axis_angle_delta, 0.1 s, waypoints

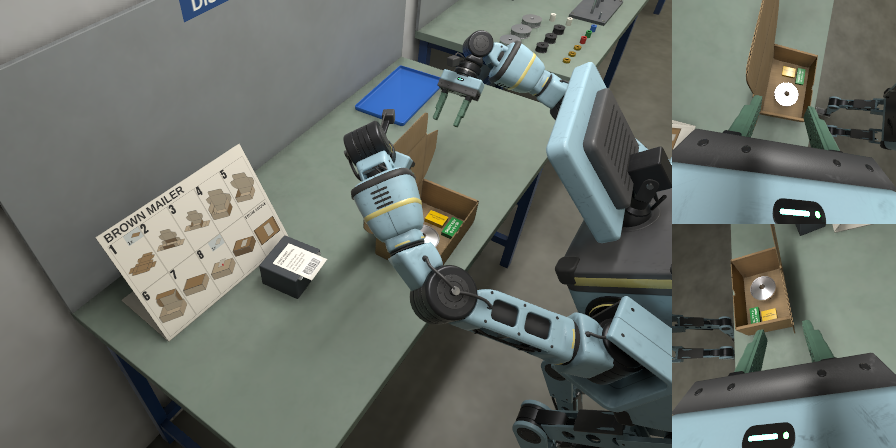R 651 -212 245, -1 69 -72, 100 2 0, 51. L 604 144 325, 1 -63 -78, -100 -1 0, 60. Base. Camera 179 958 1102, 41 -56 -72, -82 -58 -2

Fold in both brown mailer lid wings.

right position: 0.9 -0.2 0.2; rotation: 0.79 -0.34 -0.50 0.9
left position: 4.4 -1.9 1.5; rotation: -1.00 -0.04 0.08 7.6
base: 0.0 0.0 0.0
